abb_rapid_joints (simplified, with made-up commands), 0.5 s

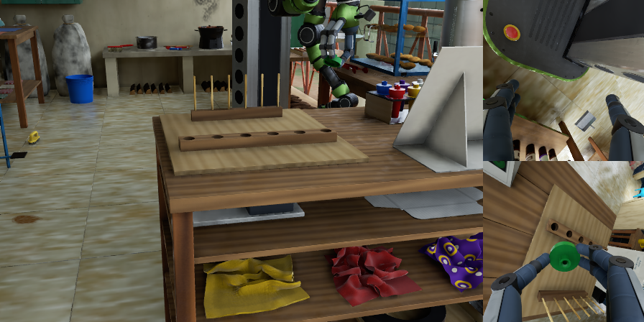R joints 15 51 61 10 -109 68, 745 -440 1009, 19 -51 -84, 9 -84 53, 38, tips 0 -27 145, 12 26 146, -12 28 146. L joints 21 -19 60 0 -105 0, 37 205 525, -38 -14 -91, -86 -31 41, 126, tips 0 75 145, 12 -74 147, -12 -74 146. Torso joints 608. Base. Camera 1647 -1392 1179, -76 55 -33, 59 81 1
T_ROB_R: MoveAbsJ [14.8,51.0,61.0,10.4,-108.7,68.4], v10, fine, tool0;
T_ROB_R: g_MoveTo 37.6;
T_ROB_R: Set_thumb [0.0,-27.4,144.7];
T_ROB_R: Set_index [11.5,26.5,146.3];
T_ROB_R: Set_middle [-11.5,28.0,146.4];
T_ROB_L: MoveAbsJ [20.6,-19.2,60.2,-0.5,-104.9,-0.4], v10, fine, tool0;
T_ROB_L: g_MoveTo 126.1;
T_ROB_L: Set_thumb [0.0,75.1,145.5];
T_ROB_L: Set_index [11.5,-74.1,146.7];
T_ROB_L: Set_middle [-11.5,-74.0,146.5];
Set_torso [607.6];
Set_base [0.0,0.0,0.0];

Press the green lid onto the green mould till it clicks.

T_ROB_R: MoveAbsJ [1.8,51.9,57.9,16.0,-99.4,109.4], v300, fine, tool0;
T_ROB_R: g_MoveTo 22.6;
T_ROB_R: Set_thumb [0.0,-16.1,141.7];
T_ROB_R: Set_index [11.5,17.1,144.3];
T_ROB_R: Set_middle [-11.5,17.4,144.2];
T_ROB_L: MoveAbsJ [20.7,-19.2,60.3,-0.5,-104.9,-0.5], v10, fine, tool0;
T_ROB_L: Set_thumb [0.0,75.2,145.4];
T_ROB_L: Set_middle [-11.5,-74.1,146.4];
Set_base [0.1,-0.2,0.0];
